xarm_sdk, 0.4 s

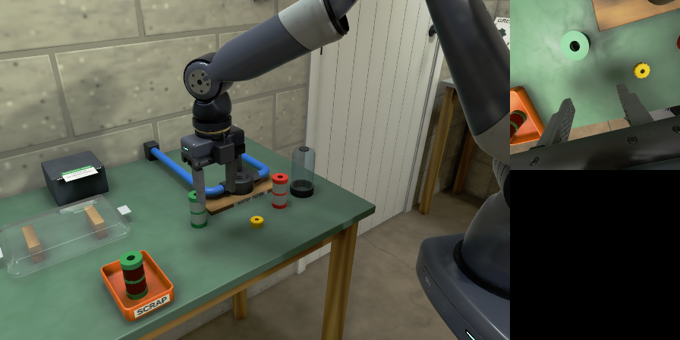R 505 -258 911, 0 0 -100, -89 -46 0, 58. Base. Camera 555 407 1305, -17 -87 -47, -98 19 -1
arm.set_servo_cartesian([504.5, -258.2, 911.2, -179.9, 0.0, -62.5])
arm.set_gripper_position(449)
base.move(0.0, 0.0, 0.0)

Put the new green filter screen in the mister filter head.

arm.set_servo_cartesian([513.9, -272.0, 910.5, -179.9, -0.1, -62.5])
